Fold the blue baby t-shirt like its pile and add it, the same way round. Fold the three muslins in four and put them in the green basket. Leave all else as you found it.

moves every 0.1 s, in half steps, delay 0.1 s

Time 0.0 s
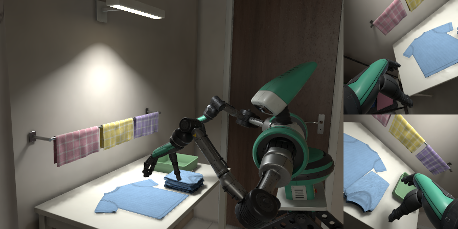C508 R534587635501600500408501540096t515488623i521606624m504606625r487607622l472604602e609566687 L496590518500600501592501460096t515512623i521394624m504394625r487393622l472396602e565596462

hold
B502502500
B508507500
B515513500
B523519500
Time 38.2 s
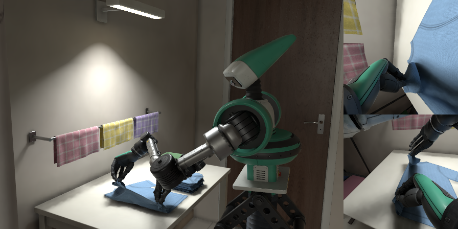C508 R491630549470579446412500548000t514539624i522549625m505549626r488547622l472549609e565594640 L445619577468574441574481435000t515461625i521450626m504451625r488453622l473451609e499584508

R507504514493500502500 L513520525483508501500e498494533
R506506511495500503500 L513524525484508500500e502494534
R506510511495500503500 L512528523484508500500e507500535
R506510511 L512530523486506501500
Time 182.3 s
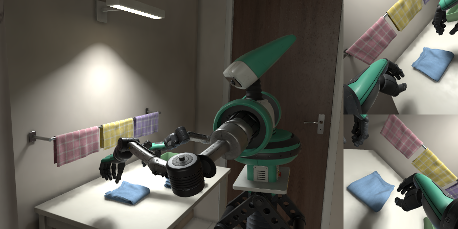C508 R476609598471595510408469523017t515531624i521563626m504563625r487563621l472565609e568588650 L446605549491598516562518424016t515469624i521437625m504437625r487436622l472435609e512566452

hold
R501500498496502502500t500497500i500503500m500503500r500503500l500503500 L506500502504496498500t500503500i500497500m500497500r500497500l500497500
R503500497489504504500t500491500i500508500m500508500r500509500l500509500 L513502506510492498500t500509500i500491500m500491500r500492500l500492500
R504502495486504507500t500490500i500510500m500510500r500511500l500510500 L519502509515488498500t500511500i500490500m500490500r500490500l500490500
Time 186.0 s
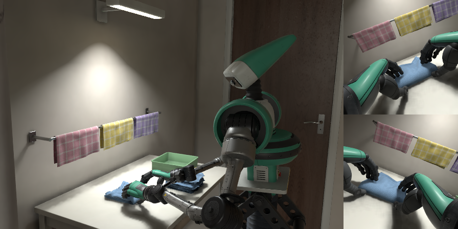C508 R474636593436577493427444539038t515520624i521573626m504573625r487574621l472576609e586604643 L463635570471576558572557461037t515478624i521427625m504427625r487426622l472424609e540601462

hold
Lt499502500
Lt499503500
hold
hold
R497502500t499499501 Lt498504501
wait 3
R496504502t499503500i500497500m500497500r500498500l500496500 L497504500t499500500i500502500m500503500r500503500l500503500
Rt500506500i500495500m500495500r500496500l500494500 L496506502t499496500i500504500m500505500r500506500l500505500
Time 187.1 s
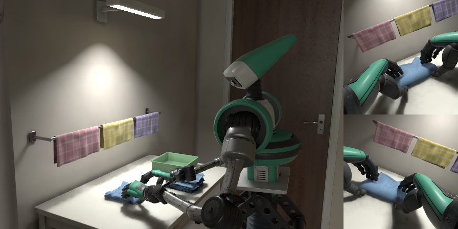C508 R474636593436577493427444539037t515521625i521573626m504573625r487574621l472576609e586604642 L463635570471576558573557461037t516479624i521427625m504427625r487426622l472424609e539601462

R495506503i500494500m500495500r500496500 Li500504500l500505500
Rt500505500i500494500m500495500r500496500l500495500 L495506503t499497500i500504500m500505500r500506500l501505500
R496502502t500505500i500494500m500495500r500496500l500495500 Lt499497500i500504500m500505500r500506500l501505500
R496502502t499505500i500494500m500494500r500496500l501495500 L496504502i500504500m500505500r500506500l500505500
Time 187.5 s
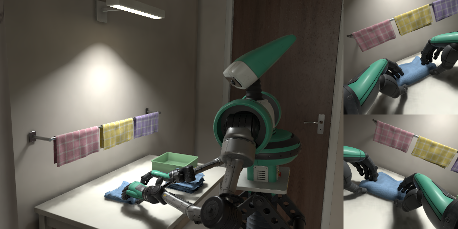C508 R473637593436577493427444539025t516527625i521567626m504568626r487570621l472569609e586604642 L462635570471577557573557461027t516473624i521431625m504432625r487432622l472430609e539601462

R496502502t499505500i500494500m500494500r500496500l501495500 L496504502t499497500i500504500m500505500r500506500l500505500
R496504502t499506500i500494500m500494500r500496500l500495500 L496504502t499497500i500504500m500505500r500506500l500505500
R496504502t500506499i500494499m500494499r500496500l500496500 L496504502i500504500m500505500r500506500l500505500
R496504502t500507499i500493499m500493499r500496500l500495500 L496504502t499497500i500505500m500506499r500506500l500505500
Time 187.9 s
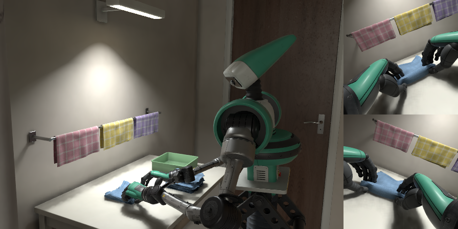C508 R472638594436577493427444539012t515533625i521559626m504561626r487564621l472562609e585604642 L462636570471577557573557461016t516469624i521437625m504438626r487441622l472437609e539602463

R496504502t500506499m500494499r500496500l500495500 L496504502i500505500m500506499r500506499l500505500
R496504502i500494500m500494500r500496500l500495500 L497506503t499497501i500505500m500506500r500507499l500505500
Rt499501499i500493499m500493499r500496500l500495500 Lt499497501i500506500m500506500r500506500l500505500
Ri500492499m500493499r500495500l500495500 Lt499496500i500506499m500507499r500506500l500505500
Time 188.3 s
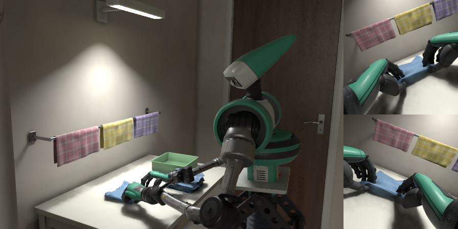C508 R471638594436577493427443539006t516535625i521556626m504557626r487560621l472556609e585604642 L461636571471576558572557461010t516466624i521441626m504442626r487447622l472443609e539602464

Rt500504499m500497498r500495500l500494500 Lt499494500i500507500m500508499l500505500
Rt501519494i499490496m501494497r500490500 Lt499499499i500508499m500508498l500505500
Rt503533486i498483492m501491494 Li500509498m501503498
Rt505541478i497478488m501487493 L498506499t500488497i499509497m501507497r501502499
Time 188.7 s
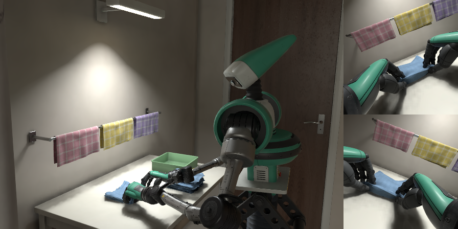C508 R471638594436577493428443539004t515535625i522553626m504555626r487551622l472549609e585604642 L461636571471576558572557461005t516466625i522445627m503446627r487451622l472450609e539602464

Lt502473491i498515494m501510495
Rt506538480 Lt504460481i497522489m501514493
Lt504458478i497525488m501515492
hold
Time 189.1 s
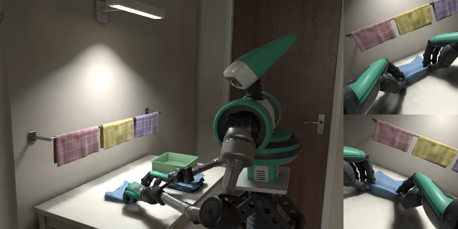C508 R471638594436577493428443539002t515538624i521554626m503555626r487548622l472549609e585604642 L461636571471576558572557461002t516463625i522445627m503446627r487451622l472451609e539602464

Rt505538479i497475488
hold
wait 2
R499496502e495494506 L497498500
R499486502 L496488502498500496500
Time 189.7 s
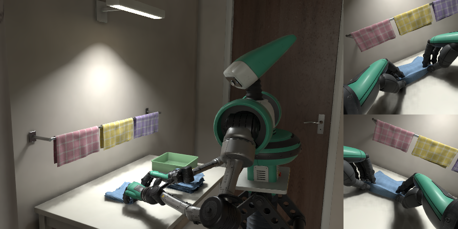C508 R471638594436577493428443539002t516538624i522554626m503555626r487548622l472549609e585604642 L461636571471576558572557461001t516462625i521444627m501447627r487452622l472451609e539602464

R496476502498500496500 L493478502
R495470503497500495500 L492468503498500496500t504463480i498525488m504513493
R495464503497500495500 L492462503497500495500t502470486i498521491m504511495
R495460503497500495500 L490458505495500493500t501478491i499517494m503509496
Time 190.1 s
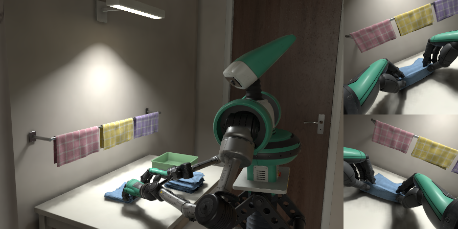C508 R470633594438578492426446540001t516538624i522554626m503555626r487547622l472549609e583602644 L460631571473578557574555460001t516462625i521445627m503448627r487453622l472451609e532598461

R490460505497500492500 L488460505497500492500t501479492i499516494
R489460506495500490500 L488462508497500492500t500477491i498517493e456464493
R489462506495500490500 L488464505495500490500t500478492i497515494
R489468506497500492500e480482514 L488466505495500490500
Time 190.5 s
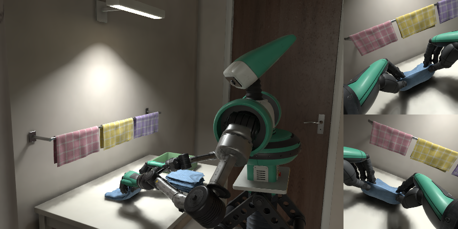C508 R469626595442581490424450541001t516538624i522554626m503555626r487547622l472549609e581600646 L458624573477580555576550459002t517464625i522445627m505448627r487453622l472451609e526592460

R490474505497500492500 L490472505495500493500
R492478503497500495500 L490478505497500495500m500508496
R496484502 L495486503
R499494502498500499500
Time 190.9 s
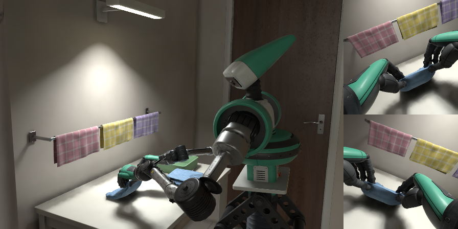C508 R467620596446583487421456543001t516538624i522554626m503555626r487547622l472549609e577597648 L456618574481583552579544457002t516464625i520445627m504448627r487453622l472451609e519587460

hold
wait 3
R501500498
hold
R503500500
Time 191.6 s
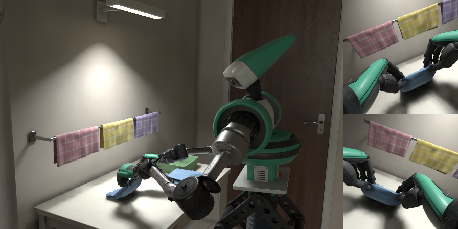C508 R467620596447584487421456543001t516538624i522554626m503555626r487547622l472549609e577597648 L456618574482583552579544457002t516464625i520445627m504448627r487453622l472451609e519587460

hold
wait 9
R496492502500500497500 L496492502500500497500
R490484505497498495500 L492484503497498495500
R488478505495498493500 L488478505495498493500
